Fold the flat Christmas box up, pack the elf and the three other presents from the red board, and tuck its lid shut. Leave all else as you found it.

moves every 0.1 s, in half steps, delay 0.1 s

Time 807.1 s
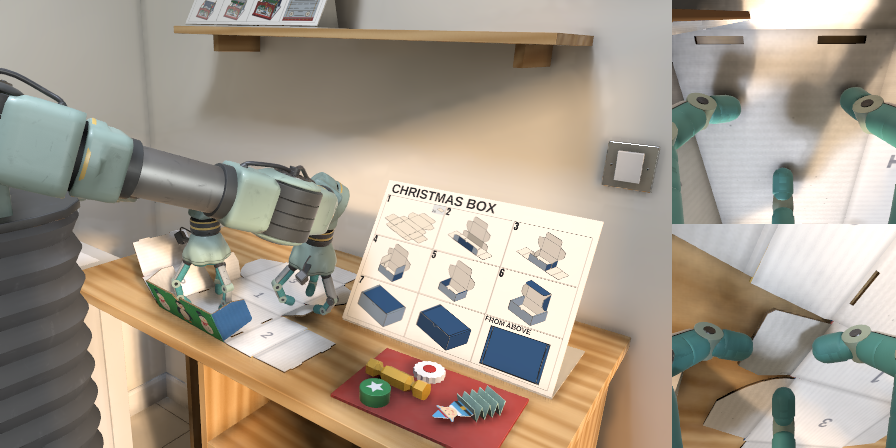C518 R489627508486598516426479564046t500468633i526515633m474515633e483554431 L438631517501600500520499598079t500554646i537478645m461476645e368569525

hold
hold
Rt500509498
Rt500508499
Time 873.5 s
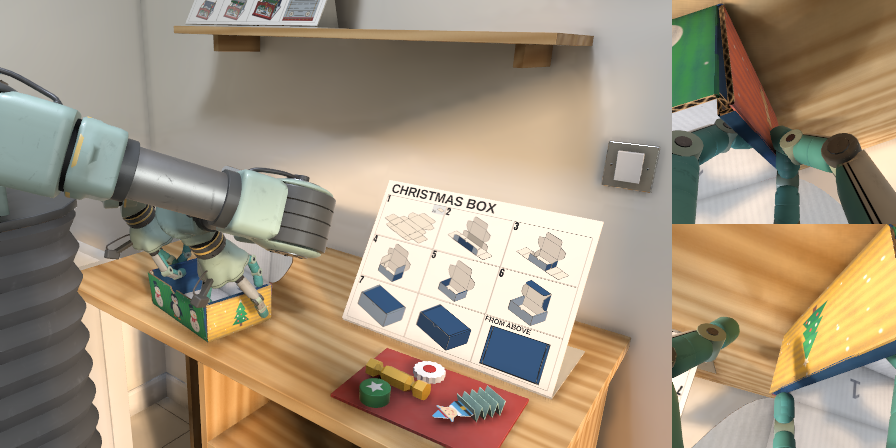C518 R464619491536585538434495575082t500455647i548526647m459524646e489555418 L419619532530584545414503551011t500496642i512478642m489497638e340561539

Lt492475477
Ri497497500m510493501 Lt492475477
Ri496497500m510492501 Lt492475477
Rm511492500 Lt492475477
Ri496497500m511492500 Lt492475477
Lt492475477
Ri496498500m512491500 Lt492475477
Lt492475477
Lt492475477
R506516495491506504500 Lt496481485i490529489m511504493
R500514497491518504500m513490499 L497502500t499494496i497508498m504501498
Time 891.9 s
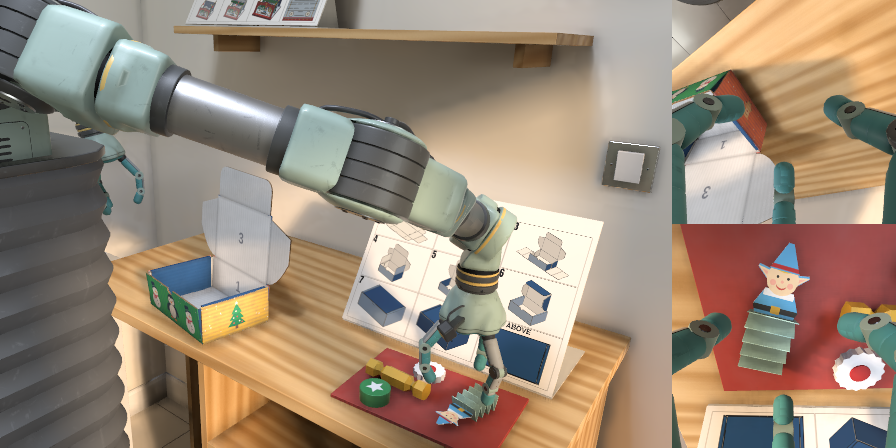C518 R554620433500600500458500591087t500449647i545526647m455525647e511531385 L386587541525597498426520565066t500541647i536480647m465480647e301525537

R496514500500460500500
R497516502500458500500
R496524500500470500500
R497536499
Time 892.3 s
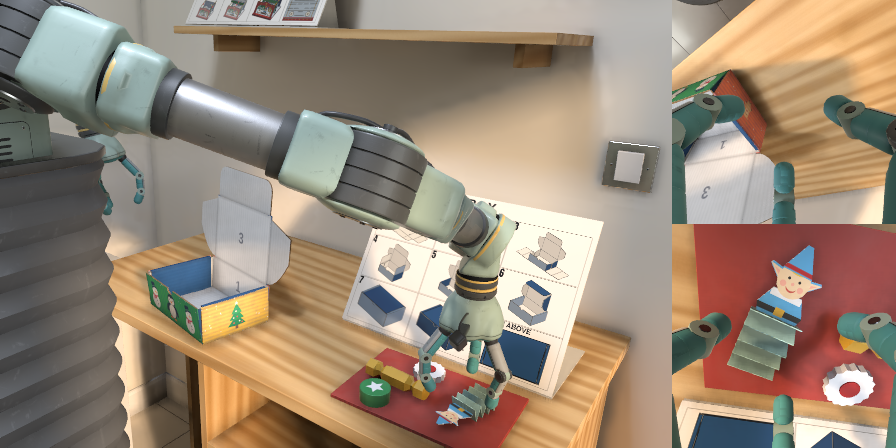C518 R554623434500600500440500580087t500449647i545526647m455525647e511533386 L386587541525597498426520565066t500541647i536480647m465480647e301525537

R496538498
R497532499t500504500i497498500m504498500
R500518496t500505500i496497500
R501506497t500505500i496497500m505498500
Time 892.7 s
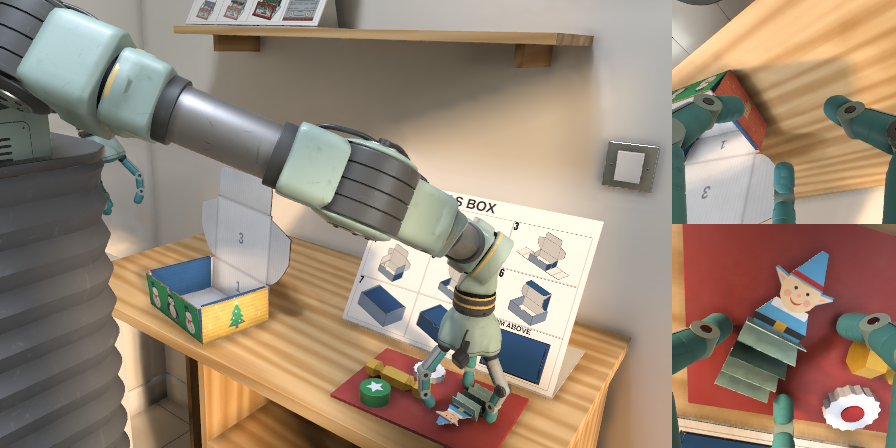C518 R554630434500600500437500578083t500451647i543525647m457524647e509537389 L386587541525597498427520565066t500541647i536480647m465480647e301525537

R500498496t500504500i496497500m505498500
R500498496i497499500m503498500
Rt500506499i492496499m508495499
Rt500507499i491495499m508495499
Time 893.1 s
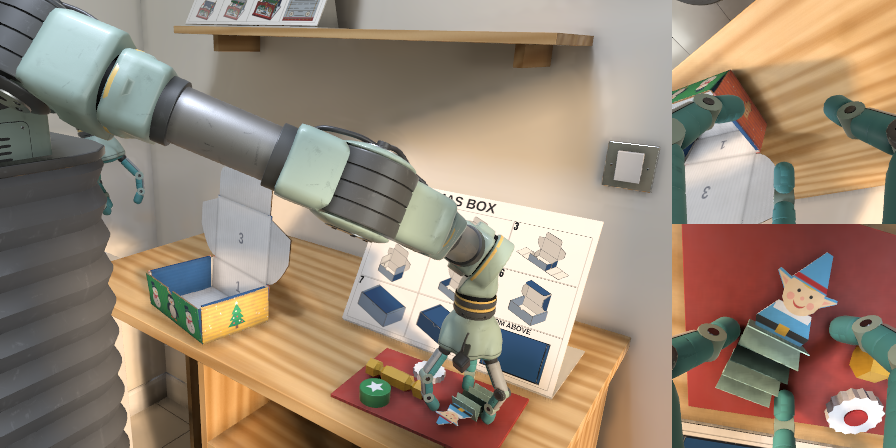C518 R554630433500600500437500578074t500456647i539523647m461523647e509538389 L386587541525597498427520565066t500541647i536480647m465480647e301525537

Rt500508499i491495499m509495499
Rt500507499i492495499m508495499
Rt500507499i493496499m508496499
Rt500507499i494496499m506496499
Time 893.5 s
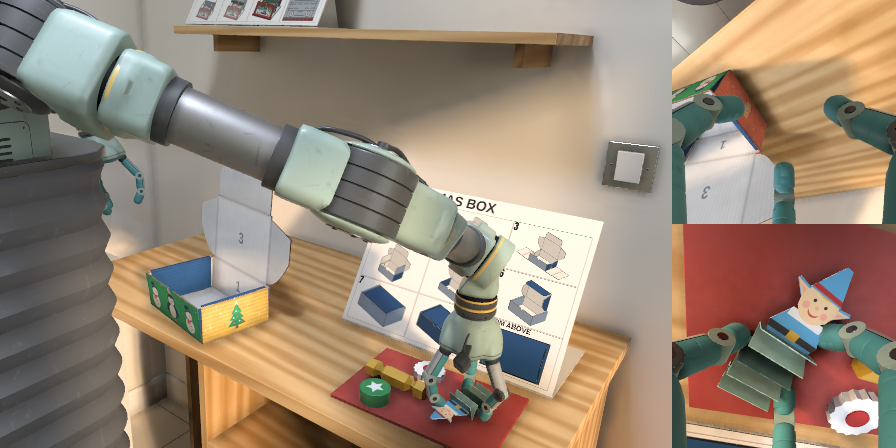C518 R554630433500600500437500578053t500465646i529517646m471517645e509538390 L386587541525597498426520565066t500541647i536480647m465480647e301525537

Rt500507499i495497499m506496499
Rt500507499m506495499
Rt500507499i497498499m506494498
Rm505493498
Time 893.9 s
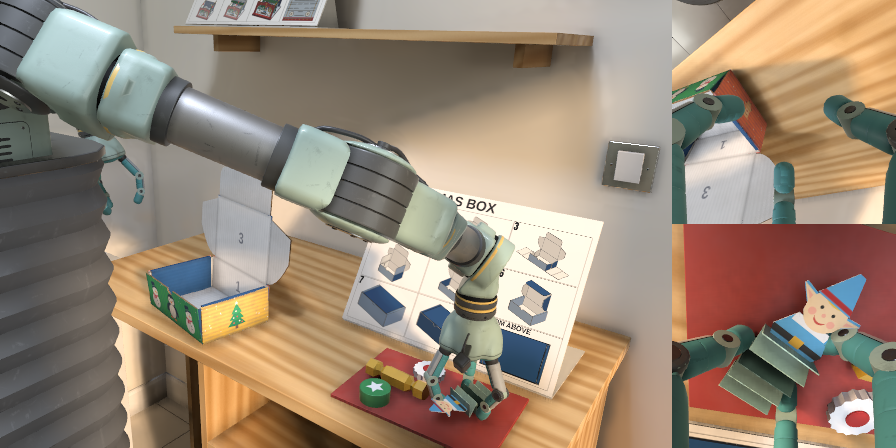C518 R554630433500600500437500578046t500467646i524515645m474518646e509538390 L386587541525597498427520565066t500541647i536480647m465480647e301525537

Rm504492498
R497492499
R496482498
R496468498
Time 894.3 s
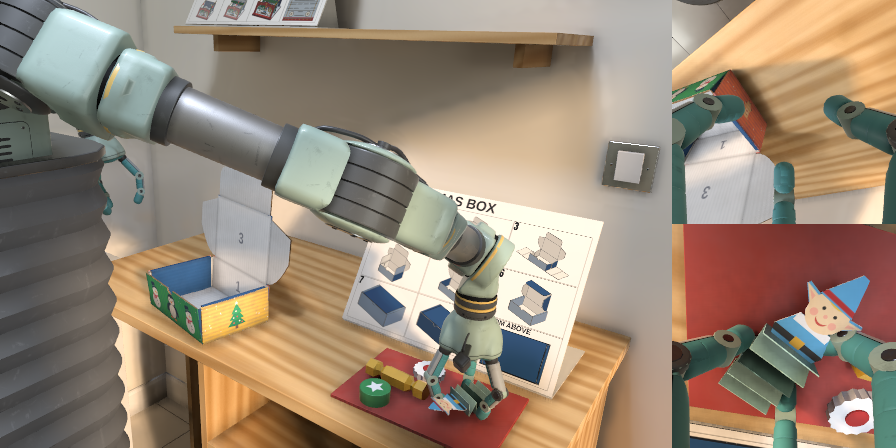C518 R554630433500600500437500578045t500467646i524514645m474517646e509538389 L386587541525597498426520565066t500541647i536480647m465480647e301525537

R496452498
R497452499t500507498i500499500m504492498
R496466498
hold
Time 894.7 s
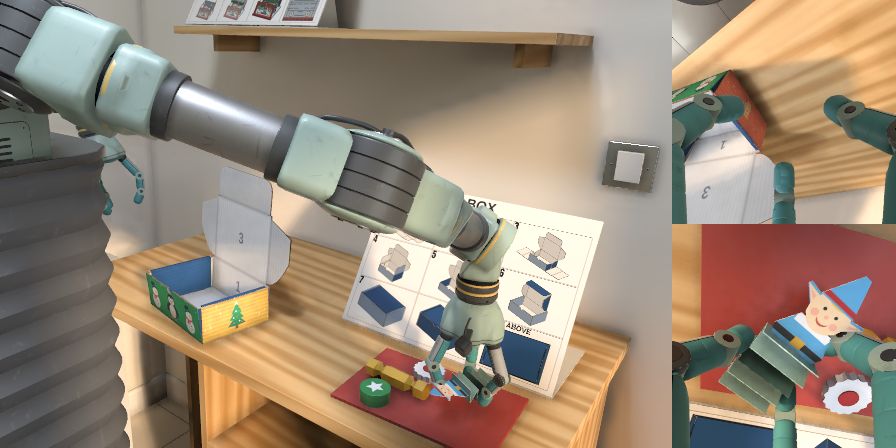C518 R554623433500600500437500578044t500468646i523514644m475515645e510534386 L386587541525597498427520565066t500541647i536480647m465480647e301525537

R497492499t500508498i499498500m503494499
Re503496510
hold
hold
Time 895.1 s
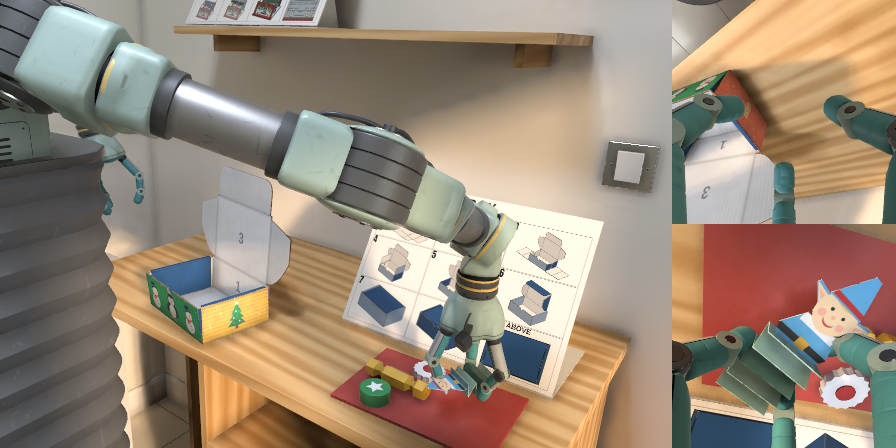C518 R554622433500600500437500578042t500469646i523514645m476514645e511533386 L386587541525597498426520565066t500541647i536480647m465480647e301526537

hold
hold
R484488505500494500500
R469476511500488500500
R446464523500480500500
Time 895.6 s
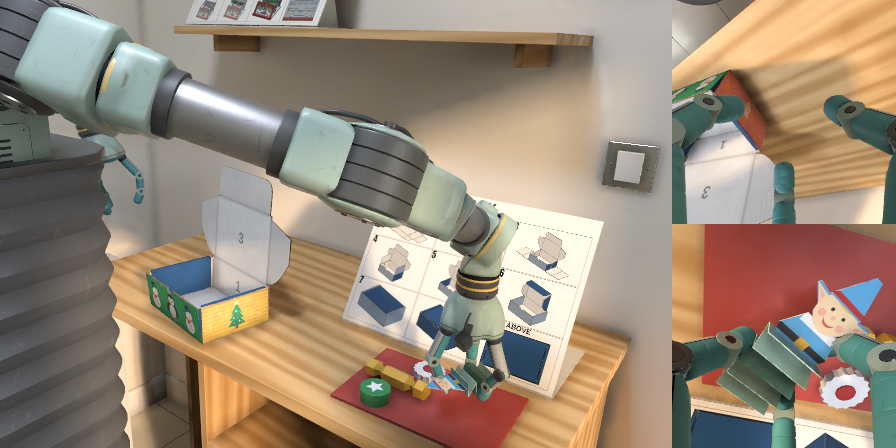C518 R554622433500600500437500577041t500469646i523514645m476514645e511532385 L386587541525597498427520565066t500541647i536480647m465480647e301526537

R425460531499472498500
R405458540500464500500
R391458547500458500500
R385458550500456500500i500497500m504494498
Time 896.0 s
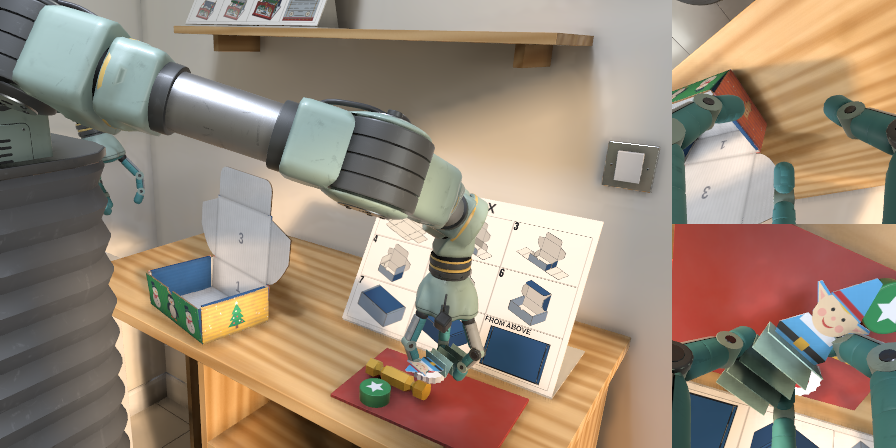C518 R541615439501600500424501565041t500469646i523514645m476514645e512528380 L386587541525597498426520565066t500541647i536480647m465480647e301526537

R382460552500456500500
R385462553500456500500
R383464554501454502500
R381472555499456503500
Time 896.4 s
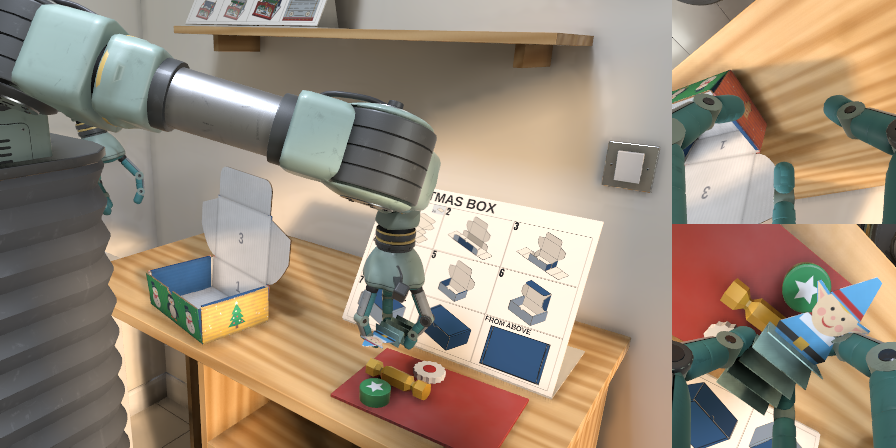C518 R521609448501600500410501543041t500469646i523513645m476514645e512527382 L386587541525597498427520565066t500541647i536480647m465480647e301526537

R380478556499460503500e503506559
R381484557500468500500
R383488561500476500500
R387490568500486500500
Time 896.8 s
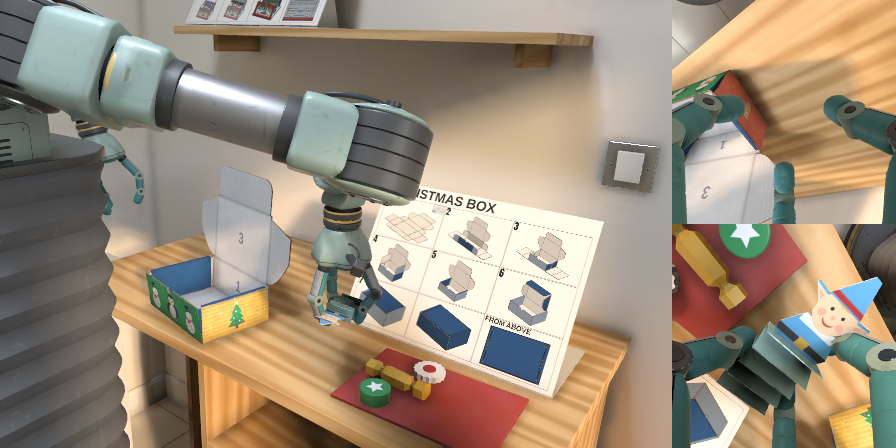C518 R503606457501600500403501523041t500469646i523513645m476514645e512528390 L386587541525597498427520565066t500541647i536480647m465480647e301526537

R391492575499492503500
R397494580
R400496586500496500500t500508498i500498501m503493499
R402498589
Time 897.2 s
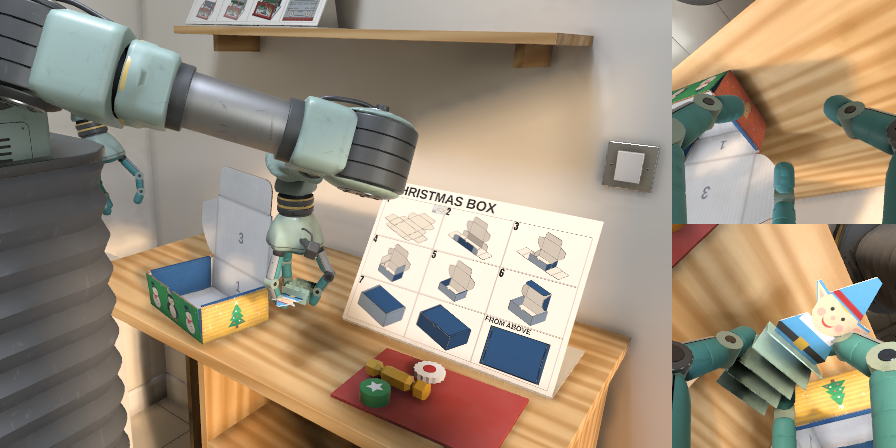C518 R485605470500600500401500516041t500469646i523513645m476514645e511531406 L386587541525597498426520565066t500541647i536480647m465480647e301526537

R407498593
R408498595
R410500596
R409500597
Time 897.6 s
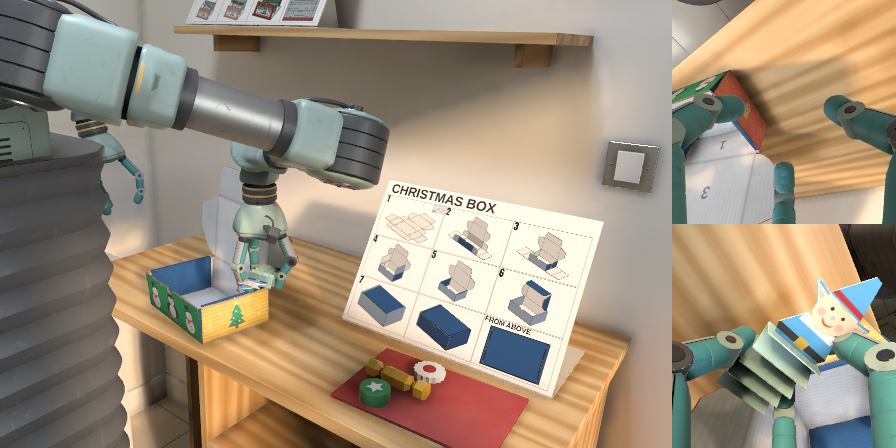C518 R468605486501600499401501515041t500469646i524514646m476514646e504533427 L386587541525597498427520565066t500541647i536480647m465480647e301526537

R413504592
R424508580
R444512562
R465510535
